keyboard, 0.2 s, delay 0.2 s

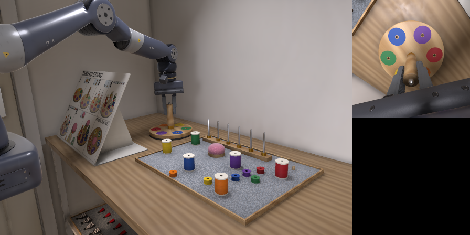R -38 241 1045, 0 100 0, -99 0 -15, 24. Base. Camera 333, -1 25 97, 100 5 0

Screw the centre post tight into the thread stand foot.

> w1 e23 x6
